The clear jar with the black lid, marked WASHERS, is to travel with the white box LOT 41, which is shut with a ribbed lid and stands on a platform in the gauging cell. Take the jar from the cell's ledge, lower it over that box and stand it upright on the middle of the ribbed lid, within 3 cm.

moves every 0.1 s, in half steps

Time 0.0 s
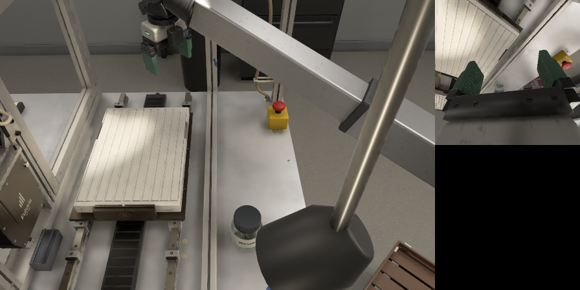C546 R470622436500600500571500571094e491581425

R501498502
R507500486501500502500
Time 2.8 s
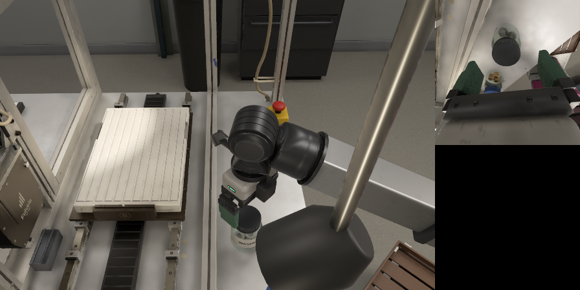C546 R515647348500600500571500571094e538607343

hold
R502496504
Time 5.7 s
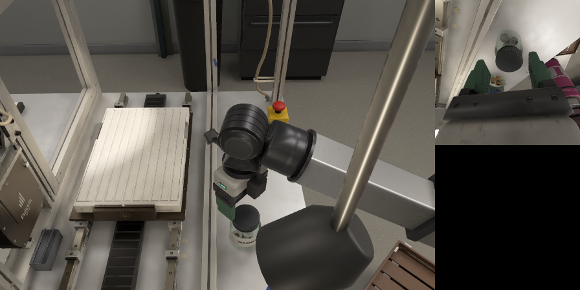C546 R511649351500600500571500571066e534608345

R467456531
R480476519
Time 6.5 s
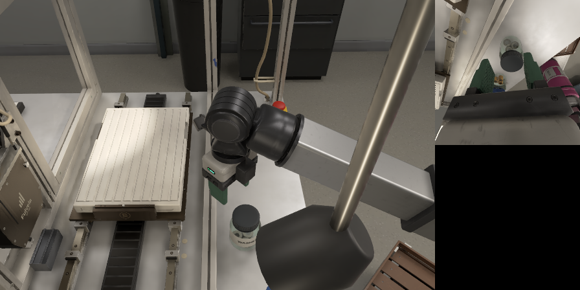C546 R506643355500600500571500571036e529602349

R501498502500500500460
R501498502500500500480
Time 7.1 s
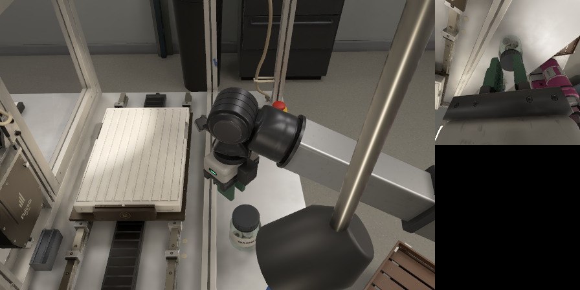C546 R507643354500600500571500571036e530603348

R522498485500500500540
R525502483500500500540
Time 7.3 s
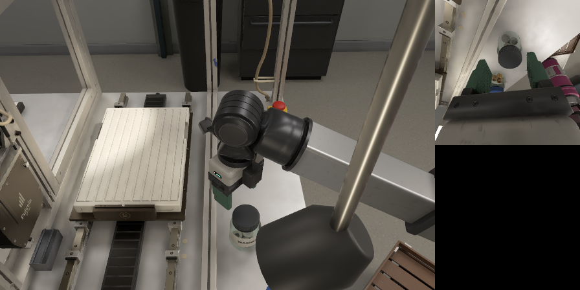C546 R509643353500600500571500571061e532603347

R525512483500500500533
R523522486
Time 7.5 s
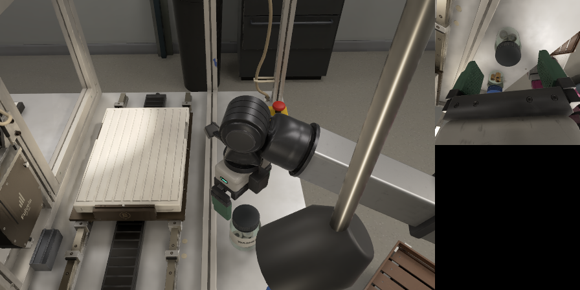C546 R512645351500600500571500571094e535604345

R518532491
R513540495
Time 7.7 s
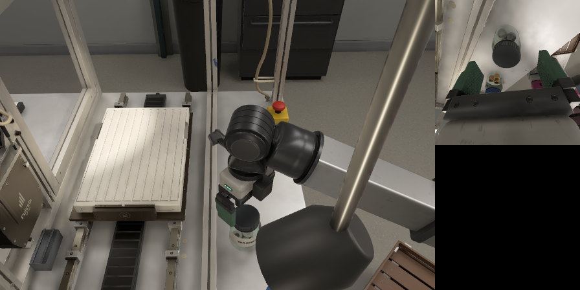C546 R514649349500600500571500571094e537607344

R507548497
R504552498
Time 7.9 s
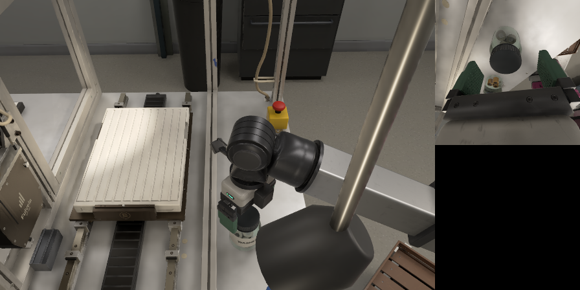C546 R514653349500600500571500571094e538612343

R502552499
R503546501
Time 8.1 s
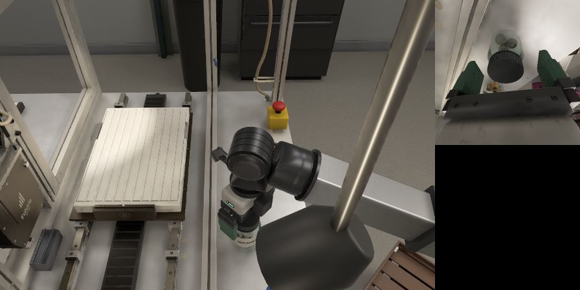C546 R515659348500600500571500571094e538617343

R501540502
R501532502
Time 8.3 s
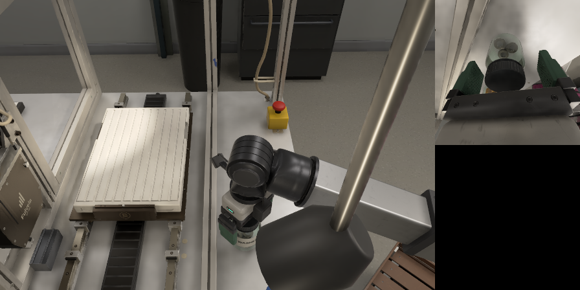C546 R515664349500600500571500571094e538621343

R501520502
R501512502498500501460
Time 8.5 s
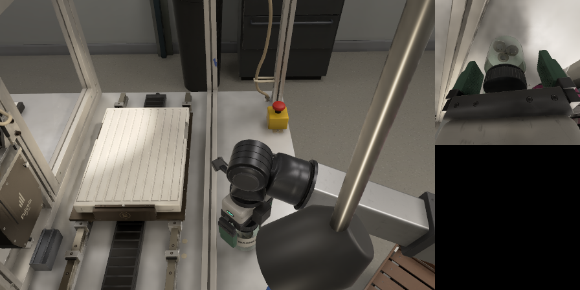C546 R515667349500600500571500571094e538624343

R501508502500500500460
R503504501500500500460
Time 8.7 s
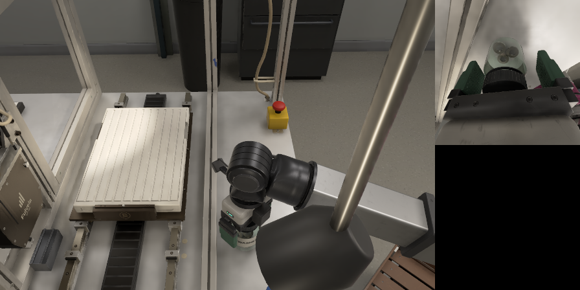C546 R515668348500600500571500571074e538625343

R503500501500500500460
R501498502500500500460
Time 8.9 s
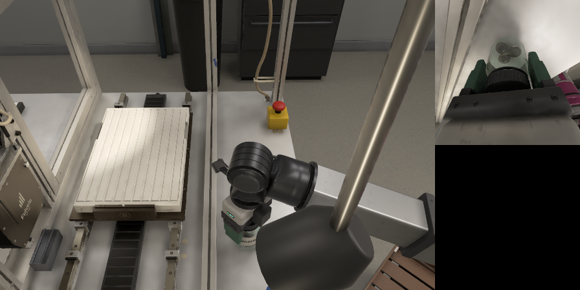C546 R515668348500600500571500571065e538625343

R501498502500500500490
R501498502500500500490
R501498502500500500490
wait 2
R501480502
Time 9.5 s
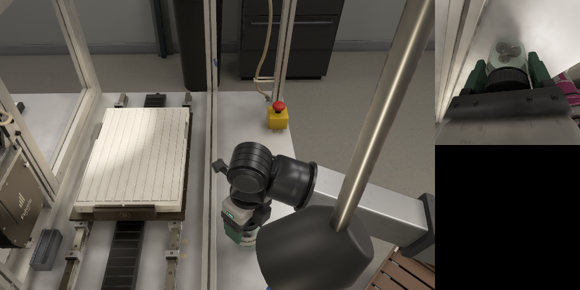C546 R515668349500600500571500571065e538625343

R499460503
R496438506
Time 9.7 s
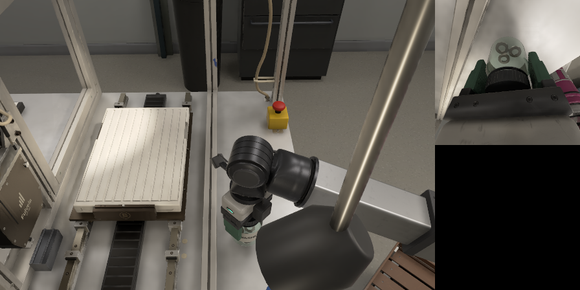C546 R515664349500600500571500571065e538622343

R489424511
R481418516
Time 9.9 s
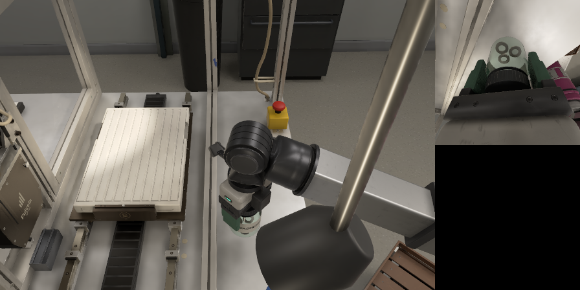C546 R513655350500600500571500571065e537615344

R472424522
R466438527
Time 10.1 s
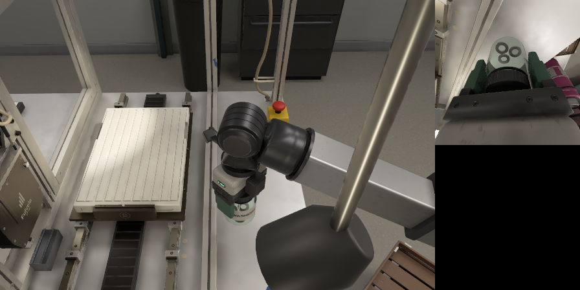C546 R510647352500600500571500571065e534607346

R466456529
R478476520
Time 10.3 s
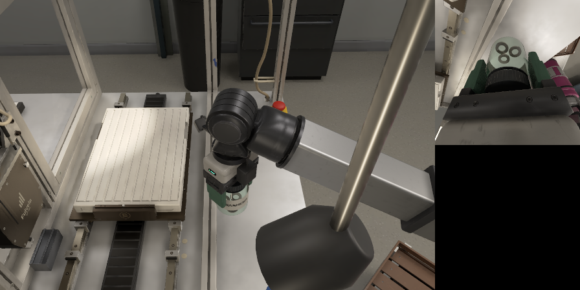C546 R506643355500600500571500571065e530603348

hold
hold
hold
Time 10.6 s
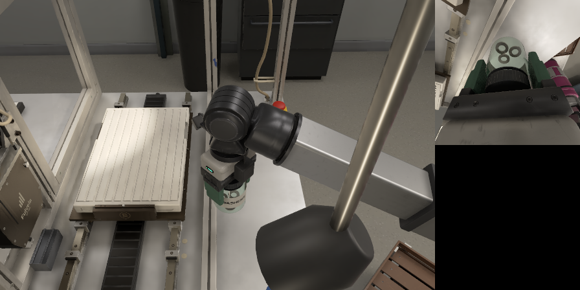C546 R506643355500600500571500571065e528602349

R480490519
R455484538
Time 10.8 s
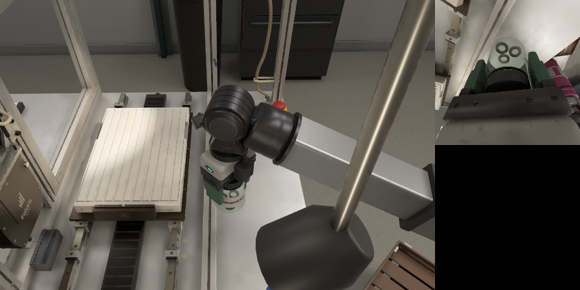C546 R504643356500600500571500571065e527602350

R434482555
R425482565
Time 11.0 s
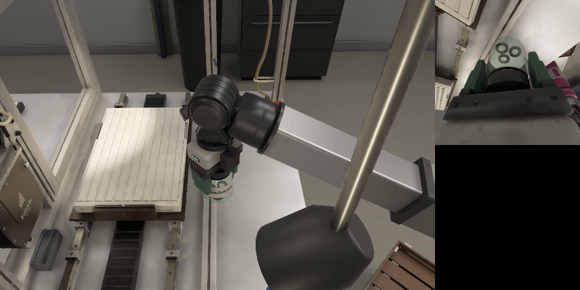C546 R497641362500600500571500571065e520600355

R420484567
R417486566
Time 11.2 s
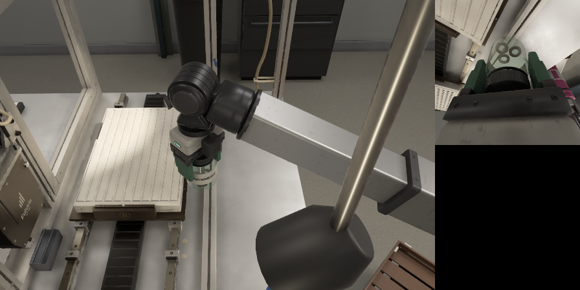C546 R489639369500600500571500571065e511598362

R418488568
R418490568
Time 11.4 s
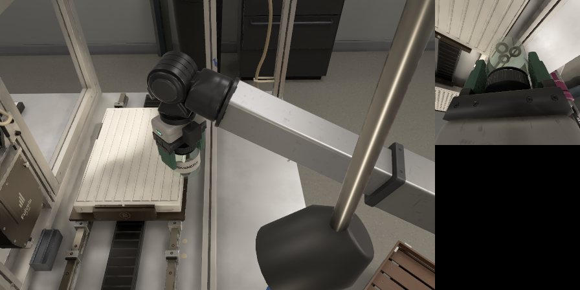C546 R480638376500600500571500571065e502597369

R420494567
R420498567
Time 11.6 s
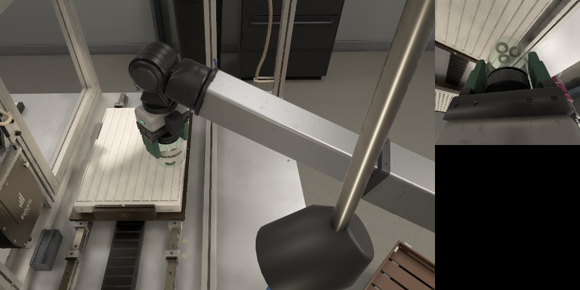C546 R471638383500600500571500571065e493596375

R422502569
R426508563
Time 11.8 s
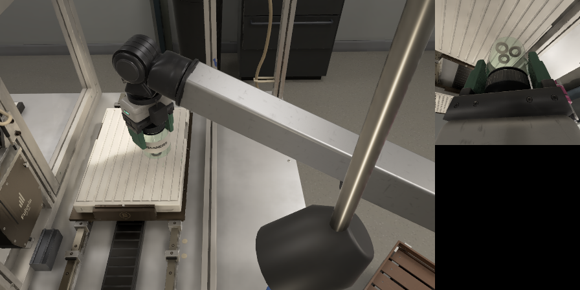C546 R462639390500600500571500571065e485597382

R438518554
R450528542
